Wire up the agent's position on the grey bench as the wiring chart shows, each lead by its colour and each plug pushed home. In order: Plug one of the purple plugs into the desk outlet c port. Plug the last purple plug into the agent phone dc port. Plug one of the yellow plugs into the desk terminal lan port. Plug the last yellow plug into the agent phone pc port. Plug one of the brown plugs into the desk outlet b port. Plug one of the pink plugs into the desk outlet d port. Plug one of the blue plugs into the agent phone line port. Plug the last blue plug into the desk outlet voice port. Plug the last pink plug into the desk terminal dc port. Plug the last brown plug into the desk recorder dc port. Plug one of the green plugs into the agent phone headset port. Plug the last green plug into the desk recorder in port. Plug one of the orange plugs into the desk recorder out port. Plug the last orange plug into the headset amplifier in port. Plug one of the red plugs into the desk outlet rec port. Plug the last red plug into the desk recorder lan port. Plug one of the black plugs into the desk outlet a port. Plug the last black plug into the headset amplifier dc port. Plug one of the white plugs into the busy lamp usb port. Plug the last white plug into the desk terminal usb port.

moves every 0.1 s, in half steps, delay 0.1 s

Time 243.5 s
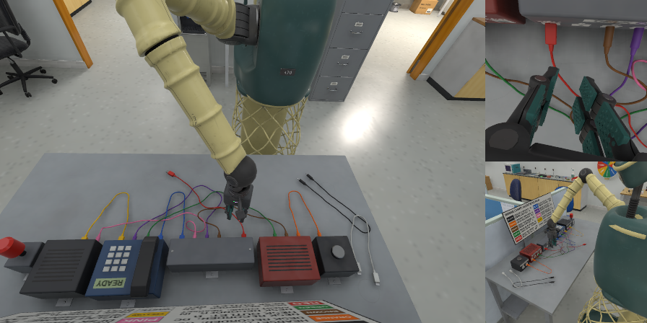C550 R501670340500600499404500529031e444516388

R458496540502536501500
R457500538501536498503
R458502536500536500500
R460504537502536501495
R459504534502534501500e495482516
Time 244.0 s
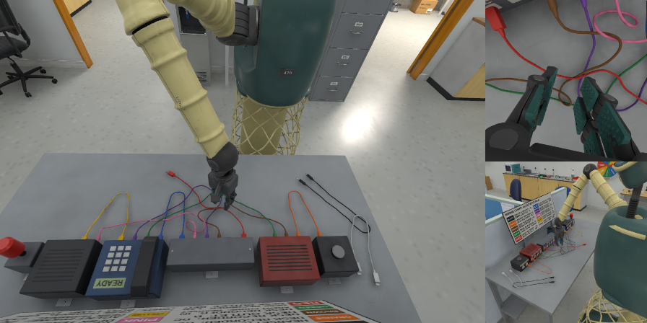C550 R490670351500600500420501559034e442509394

R455506537502534501500
R454506536500536500500e496482514
R456506535500536500500
R459506534502536501500e504484509
R460504532501536503500e507484511
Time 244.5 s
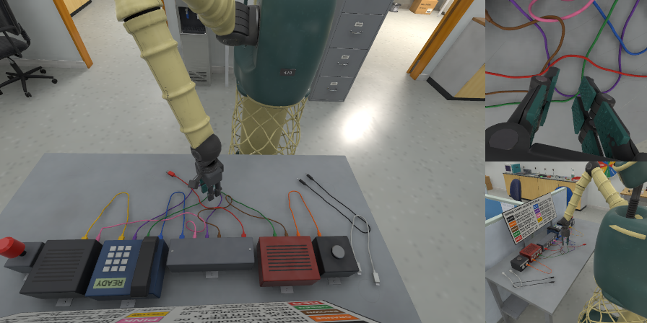C550 R477672361501600500444500583030e441505398

R458504533499536502504
R456506535500536500500
R456506535500536500497
R455506534502534501500
R455506537502534501500
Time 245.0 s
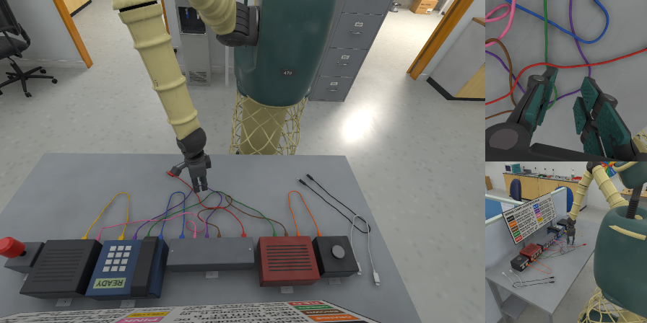C550 R465673370500600500475500597031e443501400

R456506539500536500500e513490498
R458506536499536502500
R458508533501536503500
R458510533502536501500
R456508535500534500500e490504506
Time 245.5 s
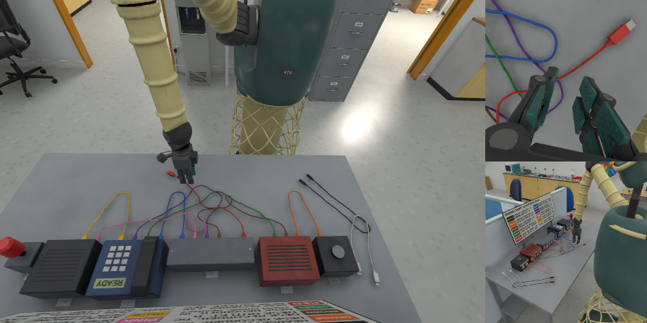C550 R453675379500600500509500600031e446499399

R454506536500536500505
R458504533500536500500
R460504530502534501500
R463510527502530501496
R468518523499526502500
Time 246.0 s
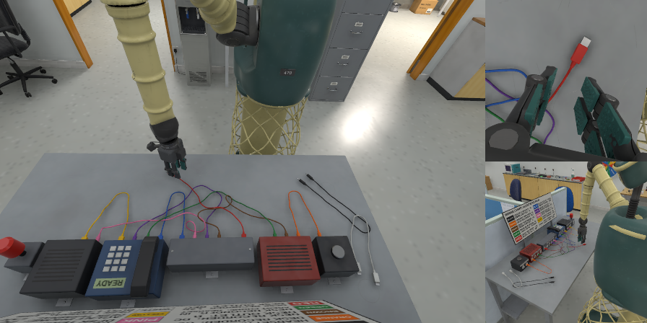C550 R441677388500600500541499591036e441500402

R481526512499516502500
R494528503
R500518500
hold
hold
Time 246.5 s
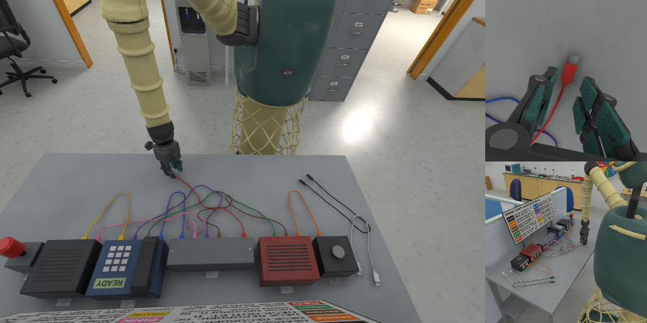C550 R438683391500600500550500587032e444505396

R503498499
hold
hold
R501506498500502500500
R499514497500504500500
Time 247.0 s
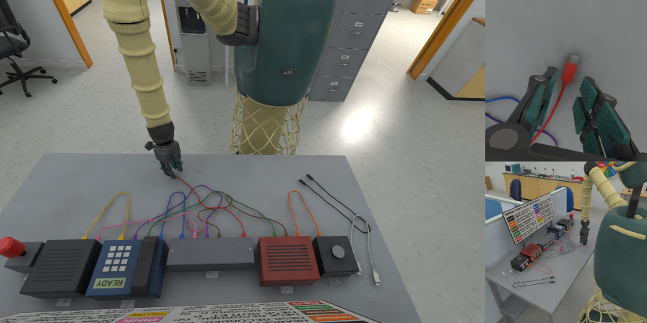C550 R438683390500600500550500587032e445505395

R499522497500504500500
R501528498
R503522499500502500500
R503514499
hold
